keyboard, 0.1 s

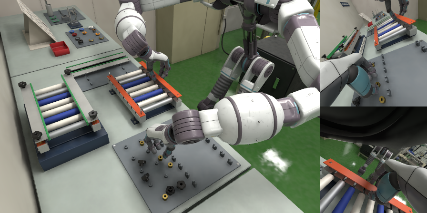R -7 625 957, 4 100 2, 84 -5 53, 20, tips 21 37 153, 34 77 155, 9 77 154. L 5 673 520, 0 100 0, 77 -1 -64, 22, tips 21 -37 153, 34 -79 154, 9 -79 154. Base. Camera 723, 0 66 76, 100 0 0

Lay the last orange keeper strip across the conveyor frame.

R> f2 x15 L> x1
